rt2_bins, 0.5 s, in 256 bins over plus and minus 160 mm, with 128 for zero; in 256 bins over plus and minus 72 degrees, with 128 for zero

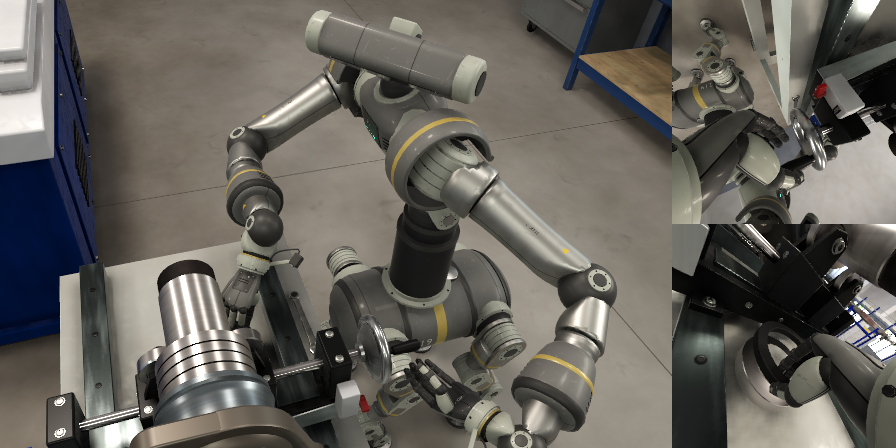R 567 236 68, 13 16 -98, 63 75 21, 11, tips 13 27 104, 17 51 107, 3 50 106, -11 53 102, -24 45 92. L 322 485 169, 45 -77 45, 0 50 87, 42, tips 13 -12 105, 18 -67 105, 3 -67 105, -10 -67 102, -23 -69 92. Camera 679 948 1006, -28 -68 -68, -94 33 6

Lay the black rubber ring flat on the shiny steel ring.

0 129 128 107 128 128 128 255 128 128 128 128 128 128 128 128 128 128 128 128 128 128 128 128 128 128 128 128 128 122 128 128 128 128 128 128 128 128 128 128 128 128 128 128 128
